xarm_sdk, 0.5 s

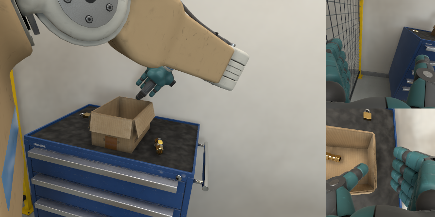R 556 -624 1145, 60 25 -76, 65 -71 28, 55, tips 0 -43 180, 43 38 183, 14 38 183, -14 38 183, -43 38 183. L 563 334 995, 70 -71 -7, -69 -70 18, 156, tips 0 97 180, 43 -93 183, 14 -93 183, -14 -93 183, -43 -93 183. Camera -247 -195 1381, 78 -54 -32, -53 -84 11
right.set_servo_cartesian([556.3, -623.9, 1145.4, 159.5, -35.9, 54.8])
right.set_gripper_position(297)
right.move_thumb(0.0, -42.5, 180.4)
right.move_index(42.7, 38.0, 183.5)
right.move_middle(14.2, 38.0, 183.5)
right.move_ring(-14.2, 38.0, 183.5)
right.move_little(-42.7, 38.0, 183.5)
left.set_servo_cartesian([563.0, 334.2, 995.3, 111.9, -78.7, 23.1])
left.set_gripper_position(850)
left.move_thumb(0.0, 96.6, 180.2)
left.move_index(42.7, -93.4, 183.4)
left.move_middle(14.2, -93.4, 183.4)
left.move_ring(-14.2, -93.4, 183.4)
left.move_little(-42.7, -93.4, 183.4)

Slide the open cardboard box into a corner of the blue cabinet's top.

right.set_servo_cartesian([570.2, -610.2, 1099.4, 159.2, -35.8, 54.9])
right.set_gripper_position(206)
right.move_thumb(0.0, -34.1, 180.5)
right.move_index(42.7, 28.6, 183.4)
right.move_middle(14.2, 28.6, 183.4)
right.move_ring(-14.2, 28.6, 183.4)
right.move_little(-42.7, 28.6, 183.4)
left.set_servo_cartesian([562.9, 334.0, 995.6, 111.3, -78.8, 23.6])
